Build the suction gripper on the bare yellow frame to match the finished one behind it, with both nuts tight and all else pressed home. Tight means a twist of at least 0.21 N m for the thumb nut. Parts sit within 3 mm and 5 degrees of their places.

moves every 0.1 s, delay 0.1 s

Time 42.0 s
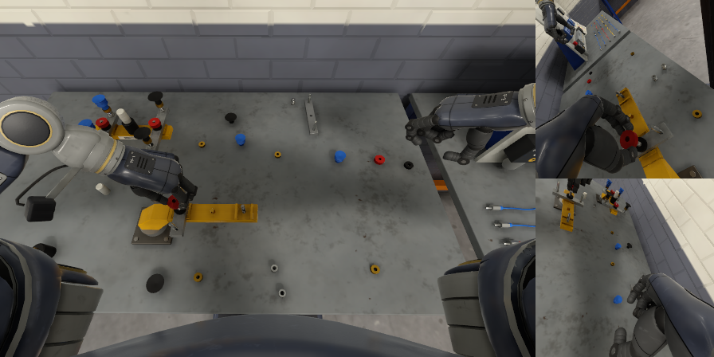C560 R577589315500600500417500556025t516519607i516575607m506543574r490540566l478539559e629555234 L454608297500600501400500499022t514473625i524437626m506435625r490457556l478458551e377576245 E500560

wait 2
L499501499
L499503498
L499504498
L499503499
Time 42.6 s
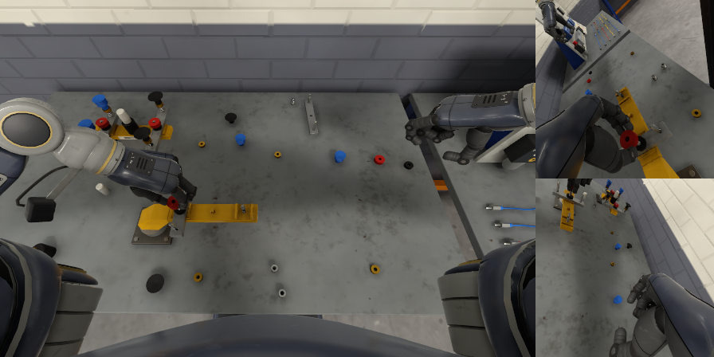C560 R577589315500600500417500556025t516519607i516575607m506543574r490540566l478539559e629555234 L453609296500600501400500499022t514473625i524437626m506435625r490457556l478458551e377577244 E500560

hold
L500501499
L500501498
L500502498
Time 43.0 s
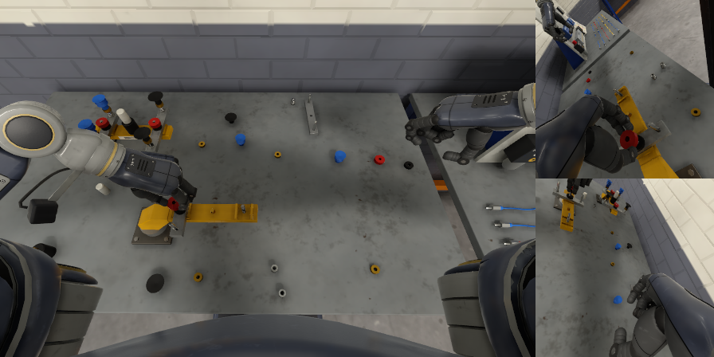C560 R577589315500600500417500556025t516519607i516575607m506543574r490540566l478539559e629555234 L453610296500600501400500499022t514473625i524437626m506435625r490457556l478458551e377577243 E500560

L500502499
L500502499
L500502499
L500502499
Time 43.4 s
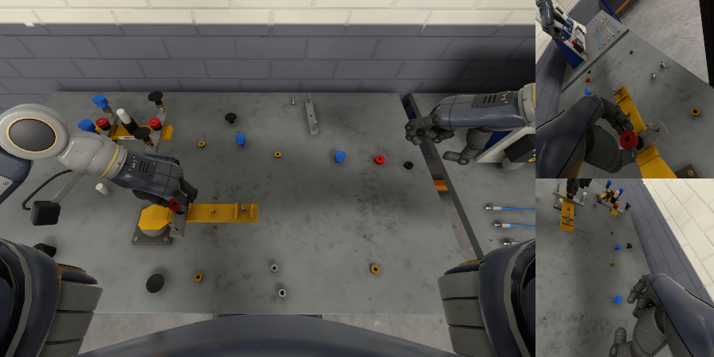C560 R577589315500600500417500556025t516519607i516575607m506543574r490540566l478539559e629555234 L453611296500600501400500499022t514473625i524437626m506435625r490457556l478458551e377578243 E500560

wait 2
L500500499
hold
R499500501 Lt502490497m500503499
R496500508500498500500
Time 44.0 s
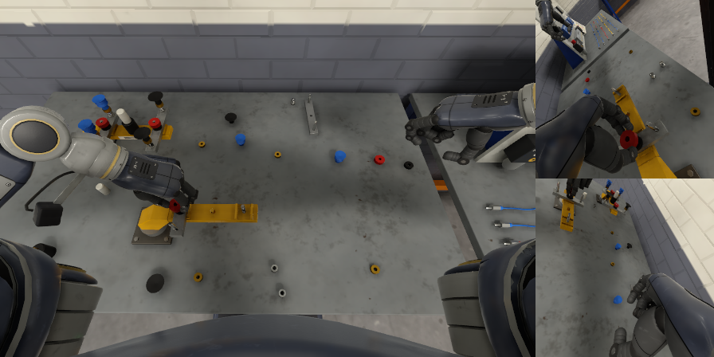C560 R577589315500600500417500556025t516519607i516575607m506543574r490540566l478539559e629555234 L453612296500600501400500499022t514473625i524437626m506435625r490457556l478458551e378578243 E500560

R491502517501496499500
R486509529502493498500e503498537 Lt502491498
R482517538503491498500e501502547
R479520541504490498500e498508550
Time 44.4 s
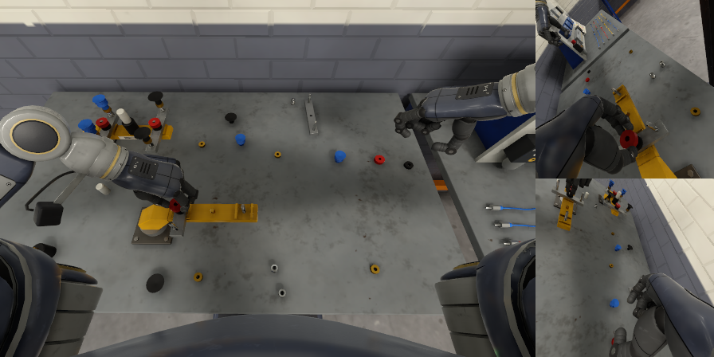C560 R572592325502600502413501550025t516519607i516575607m506543574r490540566l478539559e630555250 L453612297500600501400500499022t515473624i524437626m506435625r490457556l478458551e378578243 E500560

R479520541504490499500e495509548
R480520540504490499500
R481520540504490498500
R480520541505491499500e484511545
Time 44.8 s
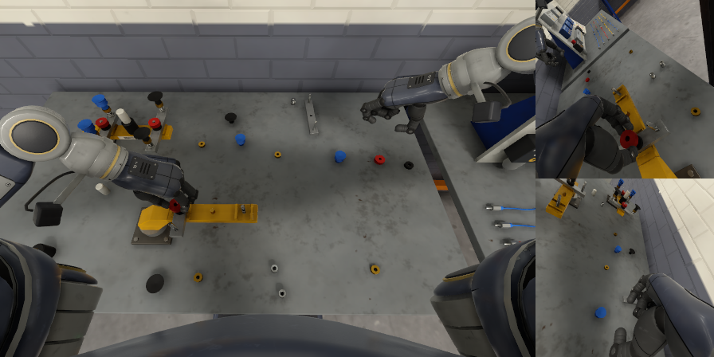C560 R563601343503600507407500536025t516519607i516575607m506543574r490540566l478539559e626560271 L453612296500600501400500499022t515473624i524437626m506435625r490457556l478458551e378578243 E500560

R480520542505491499500
R480520541504490499500
R480520541504490499500
R480521541505490499500e472511537
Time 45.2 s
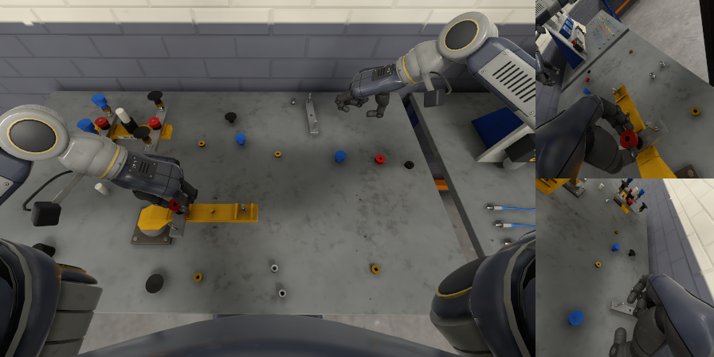C560 R554610362503599513402500522025t516519607i516575607m506543574r490540566l478539559e616565289 L453611296500600501400500499022t515473624i524437626m506435625r490457556l478458551e378578243 E500560

R481520540505490499500e469509535 Lt500491498i498506498
R481520540505491500500e465509535
R481521541505491500500
R482520541504491500500
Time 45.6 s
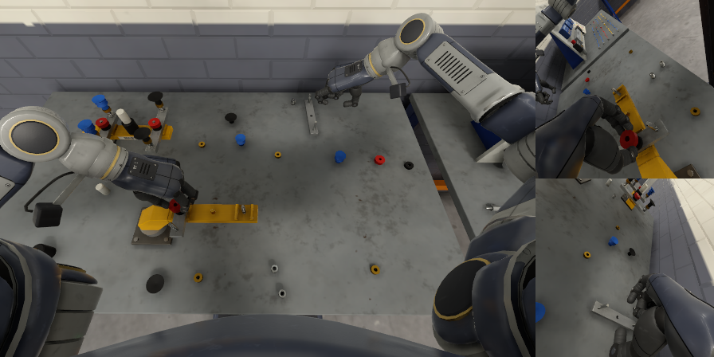C560 R545620380501598519400500507025t516519607i516575607m506543574r490540566l478539559e600570304 L453612296500600501400500499022t515473624i523437625m506435625r490457556l478458551e378578242 E500560

R483519536504491500500
R488519524504493500500
R494516512503496500500
R499509503
